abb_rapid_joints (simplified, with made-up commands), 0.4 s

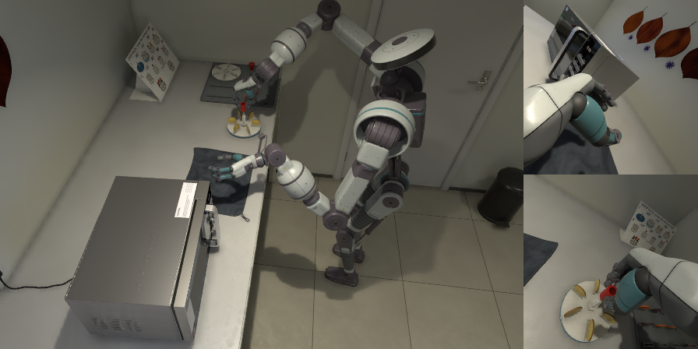R joints 124 27 -114 105 66 -65 86, 731 13 157, 0 0 -100, 100 0 0, 19, tips 21 37 153, 34 76 155, 9 78 154. L joints 22 12 16 131 -19 -69 101, 648 481 191, 97 0 -26, 0 -100 0, 56, tips 21 -20 153, 34 -96 154, 9 -96 154. Torso joints 538. Base. Camera 40 1543 1439, 24 -64 -73, -93 -37 2
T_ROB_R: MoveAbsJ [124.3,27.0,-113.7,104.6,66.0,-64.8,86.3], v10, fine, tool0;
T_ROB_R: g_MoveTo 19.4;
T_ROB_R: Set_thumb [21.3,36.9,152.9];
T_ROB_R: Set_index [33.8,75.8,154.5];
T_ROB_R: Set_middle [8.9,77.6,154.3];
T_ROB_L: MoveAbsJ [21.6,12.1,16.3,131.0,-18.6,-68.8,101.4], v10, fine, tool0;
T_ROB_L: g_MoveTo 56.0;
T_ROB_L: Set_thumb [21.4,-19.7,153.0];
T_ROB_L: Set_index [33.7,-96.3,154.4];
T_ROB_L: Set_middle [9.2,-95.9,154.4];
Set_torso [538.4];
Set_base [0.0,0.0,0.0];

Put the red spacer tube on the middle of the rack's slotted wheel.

T_ROB_R: MoveAbsJ [123.7,27.0,-113.8,104.6,65.4,-64.7,86.7], v20, fine, tool0;
T_ROB_R: g_MoveTo 4.7;
T_ROB_R: Set_thumb [21.5,47.8,150.0];
T_ROB_R: Set_index [32.9,71.2,153.2];
T_ROB_R: Set_middle [8.7,70.9,151.6];
T_ROB_L: g_MoveTo 56.1;
T_ROB_L: Set_thumb [21.6,-20.3,153.3];
T_ROB_L: Set_index [33.6,-96.6,154.4];
T_ROB_L: Set_middle [9.3,-96.1,154.5];
Set_base [0.0,-0.1,0.0];
